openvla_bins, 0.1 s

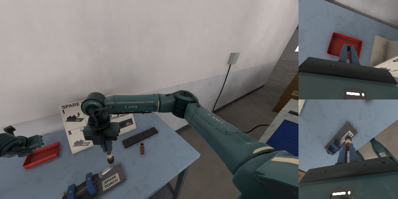R -169 200 405, 0 89 46, 100 1 -1, 8. L -604 252 531, -37 44 82, 80 -29 52, 8. Base. Camera 572, 0 -89 -46

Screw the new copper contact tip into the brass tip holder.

128 128 128 128 166 148 13 128 128 128 128 128 128 13 128 128 128
